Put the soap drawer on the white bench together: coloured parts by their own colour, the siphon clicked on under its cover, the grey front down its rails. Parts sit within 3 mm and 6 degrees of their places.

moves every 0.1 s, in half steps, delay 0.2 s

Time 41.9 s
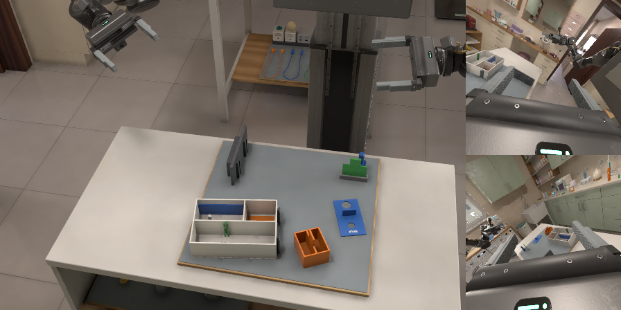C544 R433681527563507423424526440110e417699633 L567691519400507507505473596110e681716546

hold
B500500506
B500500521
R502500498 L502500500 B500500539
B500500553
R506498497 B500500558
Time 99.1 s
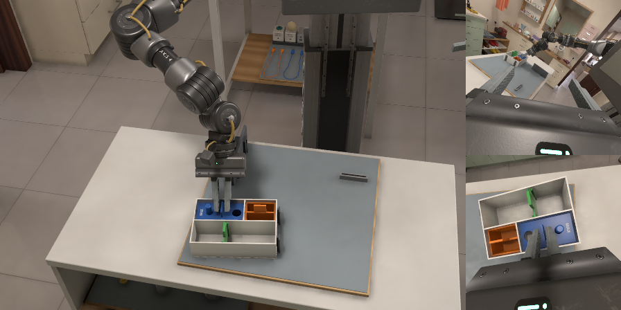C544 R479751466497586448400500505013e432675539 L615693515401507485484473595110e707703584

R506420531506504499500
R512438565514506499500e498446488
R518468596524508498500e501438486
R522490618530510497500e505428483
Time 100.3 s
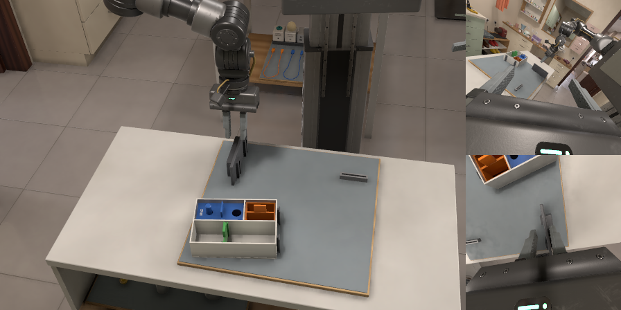C544 R487734512497598482402501520026e435643532 L615693515401507485484473595110e707703584

hold
hold
hold
R500520498502500500500
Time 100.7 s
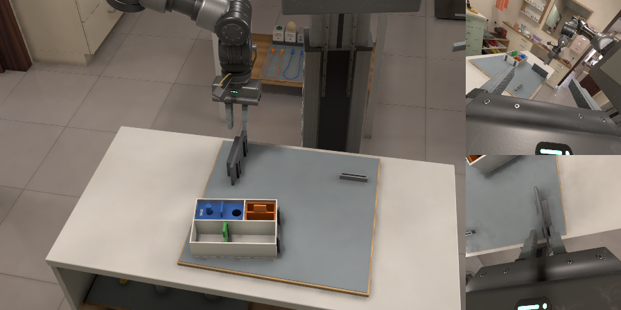C544 R488734519497599488402500522026e436640531 L615693515401507485484473595110e707703584

R499542496
R497558494
R497558492500500498500
R497550492
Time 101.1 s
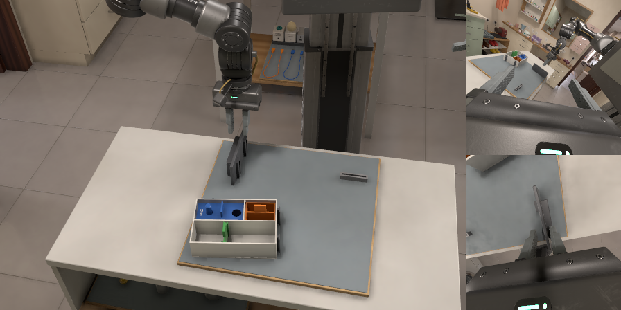C544 R488739518497599489402500522026e436642531 L615693515401507485484473595110e707703584

R499540494
R500526498
hold
R500502500
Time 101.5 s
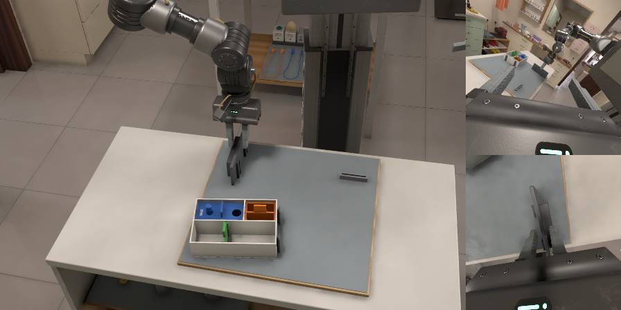C544 R488748517498599489403500522026e436651530 L615693515401507485484473595110e707703584

R500498500500500500474
hold
R500500500
hold
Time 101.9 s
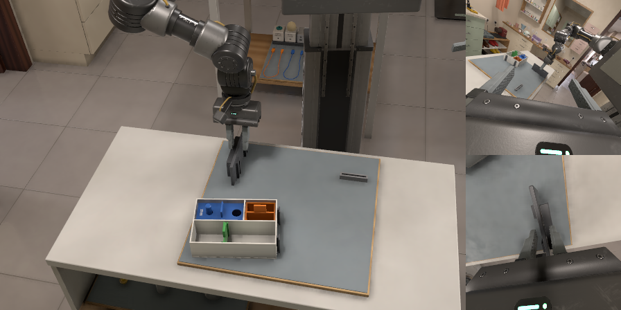C544 R488749517498599489402500522019e436652530 L615693515401507485484473595110e707703584

hold
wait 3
R500476500
R500448500
R502412500e497428507
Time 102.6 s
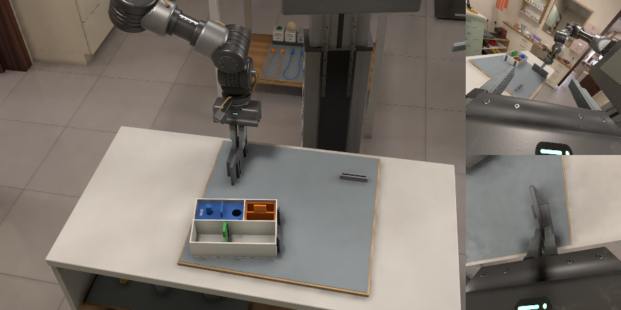C544 R488749517498599489402500522007e436652530 L615693515401507485484473595110e707703584

R502394500500502500500e500412510
R506396489500516500500
R510416476500536500500e522420498
R513452461502554502500e541436480
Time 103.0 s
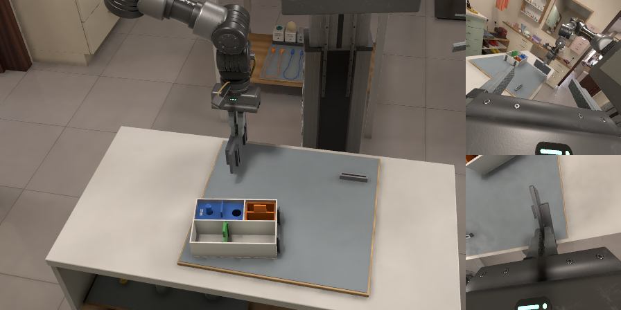C544 R488738517498599488403501522007e435641532 L615693515401507485484473595110e707703584

R517478450502566502500e548456471
R519496446500572500500e549484467
R521498447498574500500
R519500450498572500500
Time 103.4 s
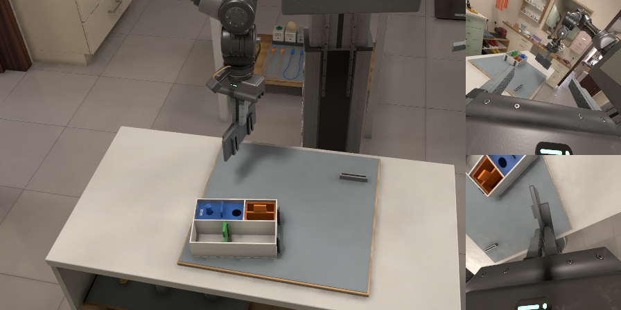C544 R490724511494599491414500551007e442628529 L615693515401507485484473595110e707703584

R519498450500572500500
R519500450500572500500e548492473
R521500449500572500500e552486474
R521498449498572500500e549490477
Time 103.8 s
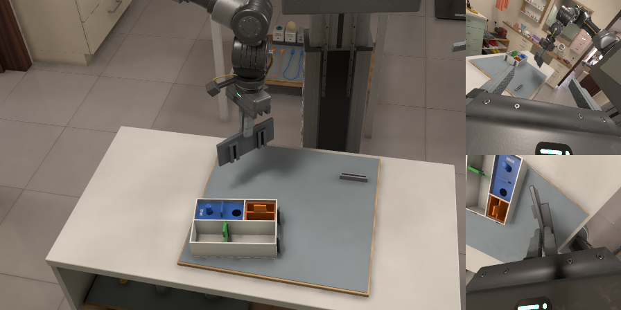C544 R494724501490599494448500585007e450629523 L615693515401507485484473595110e707703584

R521498449498572500500e543504478
R521498449500572500500e541510478
R519500450500572500500e541516478
R521500449500574500500e545506480
